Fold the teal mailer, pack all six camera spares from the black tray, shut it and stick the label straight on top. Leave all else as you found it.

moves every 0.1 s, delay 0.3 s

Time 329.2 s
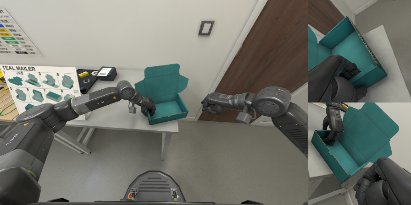C548 R563599325489599513438483576000t521544581i517548624m506544574r490540567l478539560e630584249 L491626340494600498403494475004t516462623i522444624m503444622r488442620l473442609e403577300

R539501469495503495500
R536499470495503495500
R529500474495502496500 L499502500
R522500478496502497500
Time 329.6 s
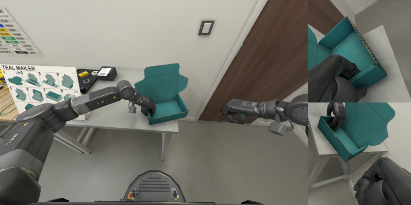C548 R583598311496600506440493580000t521544581i517548624m506544574r490540567l478539560e630587230 L491626340494600498403494475004t516462623i522443624m503444622r488442620l473442609e403577300

R513500487
R505500494
hold
hold
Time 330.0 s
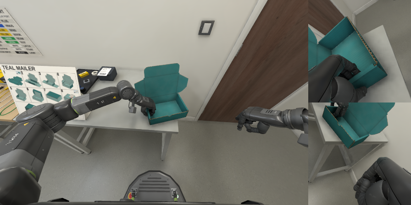C548 R593598302500600502442498582000t521544581i517548624m506544574r490540567l478539560e627592223 L491626340494600498403494475004t516462623i522443624m503444622r488442620l473442609e403577300

hold
Lt502476490m502511494r500501500
R499499501
R498499502
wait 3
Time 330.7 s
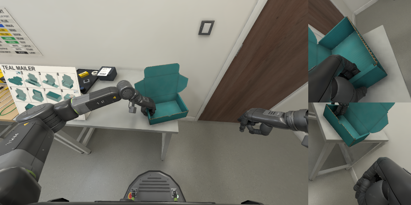C548 R593598302500600501442499582000t521544581i517548624m506544574r490540567l478539560e627592223 L491626340494600498403494475004t516462623i522443624m503444622r488442620l473442609e403577300

B503501500
B515503500
B530505500
Lt502475489i498513495m501512494r500502499 B542507500
B545508500
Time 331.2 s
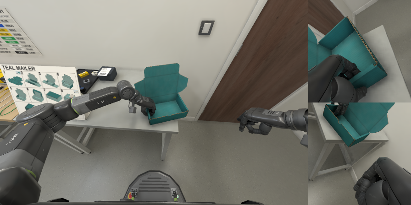C548 R593598302500600502442499582000t521544581i517548624m506544574r490540567l478539560e627592224 L491626340494600498403494475004t516462623i522443624m504443622r488442620l473442609e403577300

B539507500
B524504500
hold
hold
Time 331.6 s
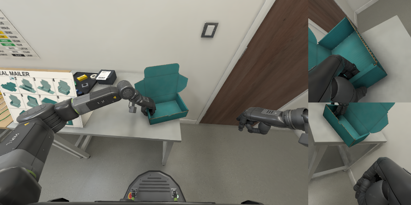C548 R593599303500600501442499582000t521544581i517548624m506544574r490540567l478539560e627592225 L491626340494600497403494475003t516462623i520443624m503444622r488443620l473442609e403577301

hold
hold
hold
hold
